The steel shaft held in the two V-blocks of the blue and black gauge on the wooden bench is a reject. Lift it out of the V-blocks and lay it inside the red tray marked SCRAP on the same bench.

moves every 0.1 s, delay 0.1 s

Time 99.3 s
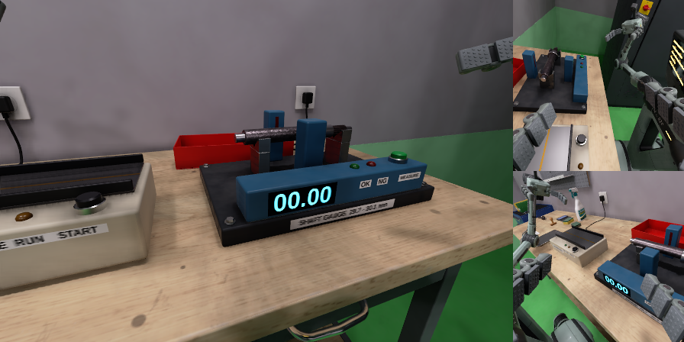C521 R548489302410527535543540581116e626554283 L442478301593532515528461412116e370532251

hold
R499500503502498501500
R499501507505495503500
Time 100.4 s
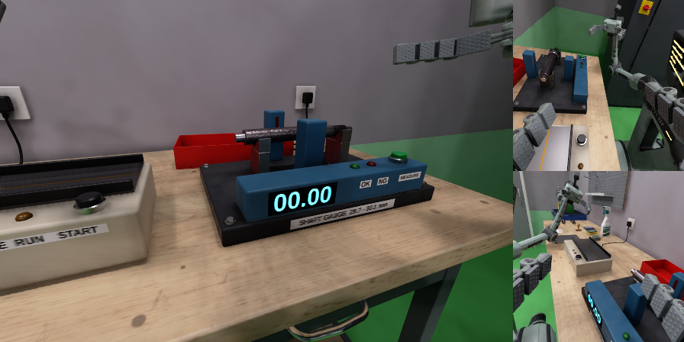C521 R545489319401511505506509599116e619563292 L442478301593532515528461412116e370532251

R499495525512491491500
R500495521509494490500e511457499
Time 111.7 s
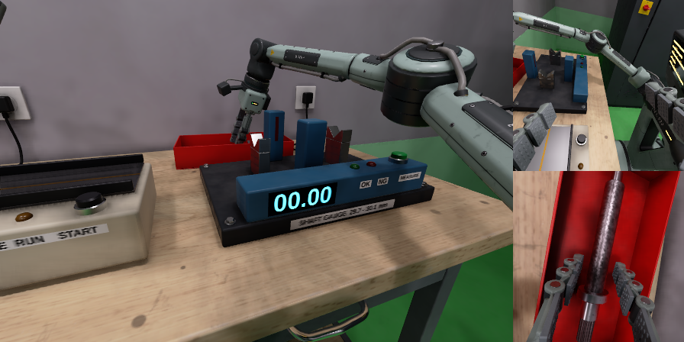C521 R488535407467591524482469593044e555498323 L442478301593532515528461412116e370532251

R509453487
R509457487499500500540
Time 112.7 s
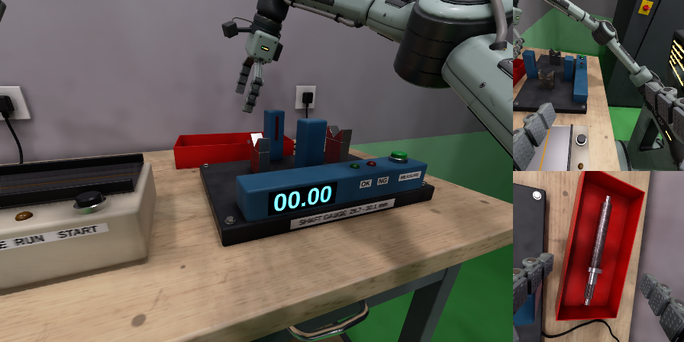C521 R493510400467591524482469593116e553489319 L442478301593532515528461412116e370532251

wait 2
R500501501
R500502501
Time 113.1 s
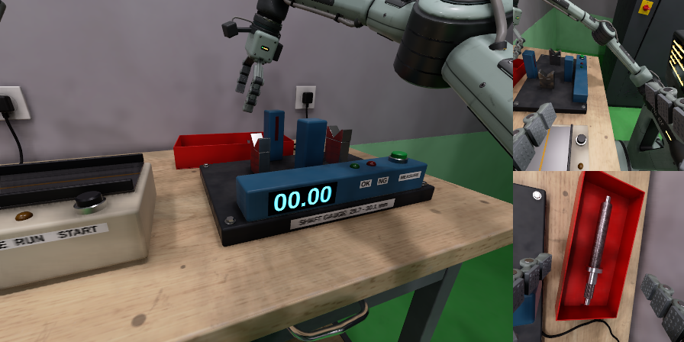C521 R493511400467591524482469593116e553489319 L442478301593532515528461412116e370532251

hold
hold
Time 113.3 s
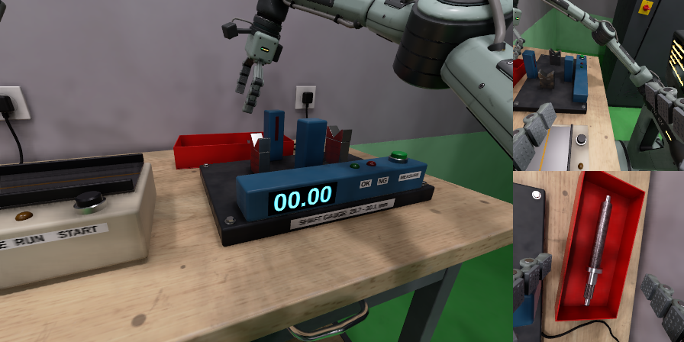C521 R493511400467591524482469593116e553489319 L442478301593532515528461412116e370532251

hold
hold
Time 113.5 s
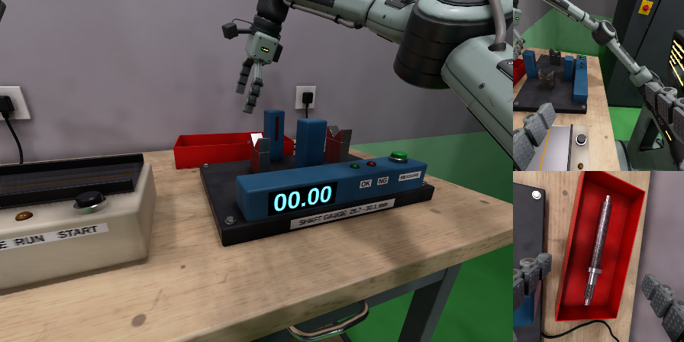C521 R493511400467591524482469593116e553489319 L442478301593532515528461412116e370532251

hold
hold
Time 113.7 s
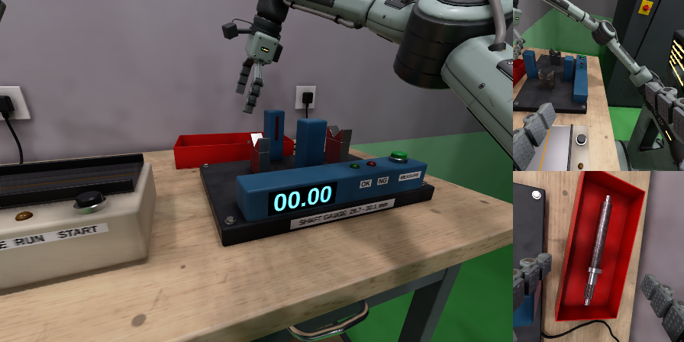C521 R493511400467591524482469593116e553489319 L442478301593532515528461412116e370532251

hold
hold
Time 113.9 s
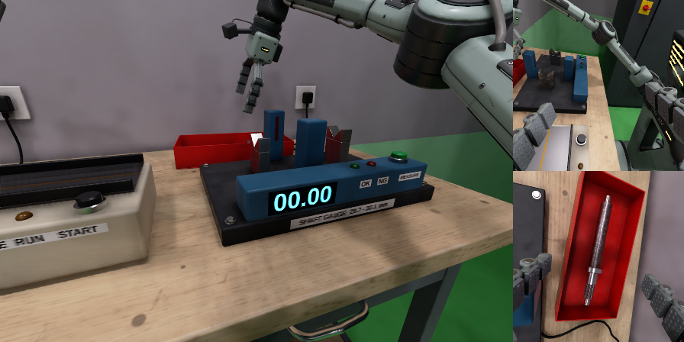C521 R493511400467591524482469593116e553489319 L442478301593532515528461412116e370532251

hold
hold
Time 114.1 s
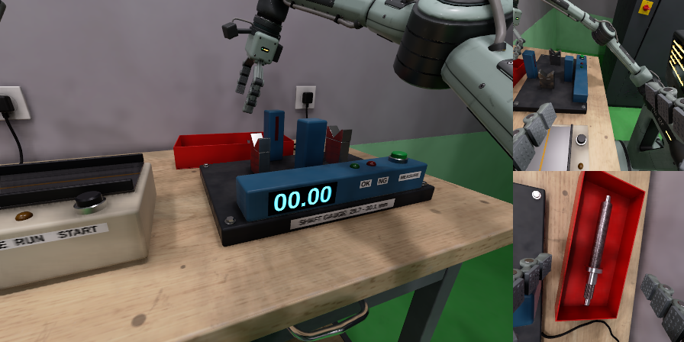C521 R493511400467591524482469593116e553489319 L442478301593532515528461412116e370532251

done
